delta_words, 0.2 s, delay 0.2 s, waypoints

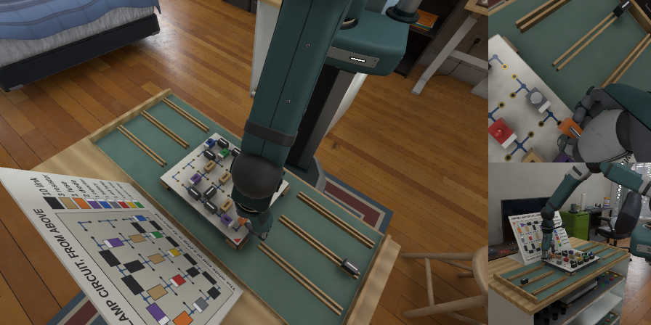R 16 521 210, -49 80 35, 65 60 -46, 11, tips 18 51 120, 23 76 99, 5 78 104. Base. Camera 599, 4 83 56, 100 -5 0

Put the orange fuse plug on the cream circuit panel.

R right 1 down 5 tipaway 0 close 11t501508496i500499500m500499500 B500500500
